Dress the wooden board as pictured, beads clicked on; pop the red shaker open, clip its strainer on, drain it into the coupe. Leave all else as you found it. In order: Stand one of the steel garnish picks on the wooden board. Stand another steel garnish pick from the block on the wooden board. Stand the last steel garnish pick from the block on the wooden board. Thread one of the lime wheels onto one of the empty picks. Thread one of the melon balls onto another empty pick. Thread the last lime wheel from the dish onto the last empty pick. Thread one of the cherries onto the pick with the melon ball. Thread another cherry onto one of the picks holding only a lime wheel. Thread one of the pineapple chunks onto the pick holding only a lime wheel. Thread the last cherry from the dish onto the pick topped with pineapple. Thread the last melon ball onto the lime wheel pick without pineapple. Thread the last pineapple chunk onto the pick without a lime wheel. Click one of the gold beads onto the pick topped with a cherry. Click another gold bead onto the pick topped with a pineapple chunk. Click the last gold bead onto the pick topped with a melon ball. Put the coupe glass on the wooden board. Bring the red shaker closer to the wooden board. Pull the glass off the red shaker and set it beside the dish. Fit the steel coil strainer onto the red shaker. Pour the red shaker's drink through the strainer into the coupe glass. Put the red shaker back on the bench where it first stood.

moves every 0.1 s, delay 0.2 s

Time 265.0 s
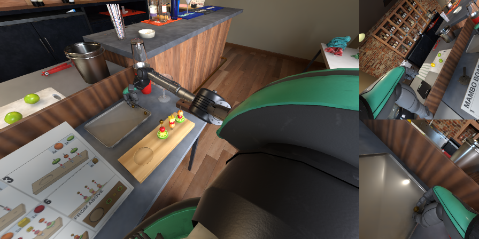C547 R436621387499600493405501531006t515532625i515561626m506544574r490540566l479539559e522569329 L367513215468593519541531414096t515512623i521394624m504394625r487393622l472396602e429522126 E457546

Rt501502499i501497499
Rt501506498i501493497m500500499r500500498l500500499
Rt501508497i501492497m500500497r500500497l500500497
Rt501509498
Rm500500497r500500497l501501497
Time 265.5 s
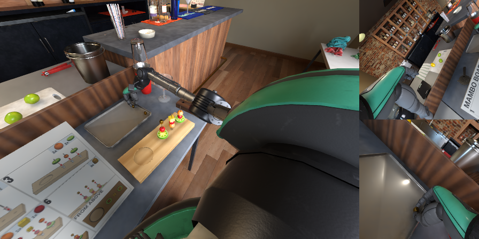C547 R436621387499600493405501531003t515533625i516558626m506544574r490540565l479539559e522569329 L367513215468593519541531414096t515512623i521394624m504394625r487393622l472396602e429522126 E457546

Ri501492498m500500497r500500497
Rm500500497r500500497l501501498
Rm500500497r500500497l500500498
R500498500
R500491500t500507498m500500497r500501498l500501498
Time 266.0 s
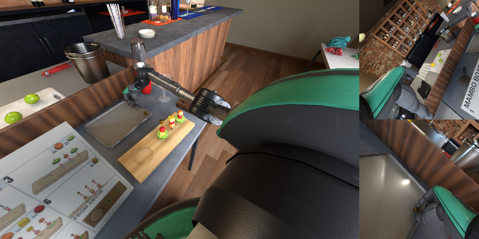C547 R436621388499600493405501531003t515533625i516558626m506544568r490540560l479540554e522569329 L367513215468593519541531414096t515512623i521394624m504394625r487393622l472396602e429522126 E457546

R500482500
R501474499500499500500
R503470498500498500500t501507498m500500499r499502499
R510467493500497500500e518494507
R518467487500495500500e528496507
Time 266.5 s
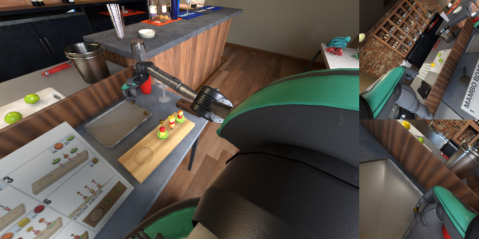C547 R436612387499600493405501530003t514533625i516558626m507544566r490541558l479541552e524568330 L367513215468593519541531414096t515512623i521394624m504394625r487393622l472396602e429522126 E457546

R528471480500493500500
R536474474499491500500
R540478471499490500500
R540479471499490500500
R540480471499490499500
